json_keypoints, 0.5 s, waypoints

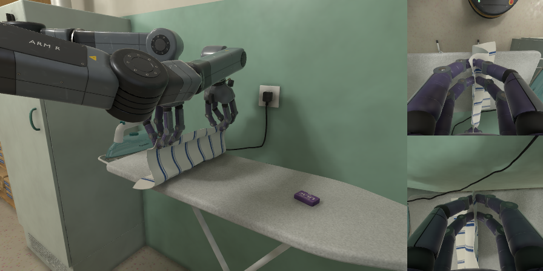R 883 -279 1016, 36 7 -93, -2 -100 -8, 0, tips 19 -7 177, 22 7 176, -22 7 176, -22 -9 177. L 564 -269 1025, 1 8 -100, 3 100 8, 0, tips 21 7 176, 22 -6 176, -22 -6 176, -22 10 177. Camera 67 -763 1240, 79 55 -27, 58 -82 1
{"right": {"points": [839.3, -287.4, 1127.7, 883.1, -268.9, 1017.1, 882.8, -288.9, 1015.4], "thumb": [19.4, -6.7, 177.1], "index": [22.1, 7.5, 175.7], "middle": [-22.1, 7.2, 176.5], "ring": [-22.1, -8.9, 176.7]}, "left": {"points": [562.2, -278.5, 1144.6, 564.1, -258.9, 1025.8, 563.5, -278.8, 1024.2], "thumb": [21.0, 7.4, 175.6], "index": [22.1, -6.0, 176.1], "middle": [-22.1, -6.2, 176.2], "ring": [-22.1, 9.7, 176.7]}}

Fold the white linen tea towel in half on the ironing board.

{"right": {"points": [830.7, -299.7, 1111.6, 875.6, -294.3, 1000.0, 875.7, -314.2, 1000.8], "thumb": [22.0, 25.9, 157.8], "index": [22.1, -34.7, 148.7], "middle": [-22.1, -35.3, 147.8], "ring": [-22.1, 34.0, 148.7]}, "left": {"points": [548.3, -305.3, 1125.9, 548.1, -301.0, 1005.6, 548.4, -320.9, 1006.5], "thumb": [22.1, -21.6, 158.2], "index": [22.1, 35.5, 147.4], "middle": [-22.1, 35.4, 148.3], "ring": [-22.1, -32.8, 148.3]}}
